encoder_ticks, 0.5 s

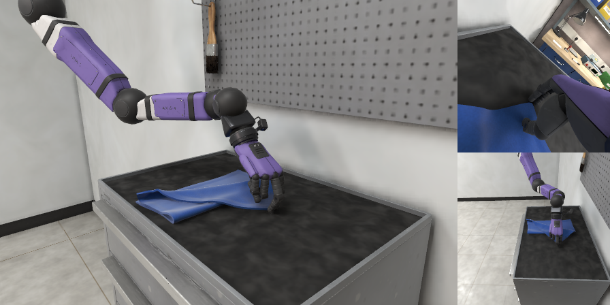R joints -32 38 62 46 -64 -13, 615 266 15, -4 0 -100, 100 -4 -4, 36, tips 15 21 122, 23 71 123, 6 73 122, -8 31 78, -18 32 70. Torso joints 389. Base. Camera 1088 -210 321, -76 60 -27, 62 78 -2
1680,2485,2757,2576,1325,1895,36,15,21,122,23,71,123,6,73,122,-8,31,78,-18,32,70,389,0,0,2048

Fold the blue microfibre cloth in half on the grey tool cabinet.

1673,2473,2778,2599,1319,1877,20,15,30,122,23,60,122,6,64,123,-9,31,77,-18,32,70,389,0,0,2048
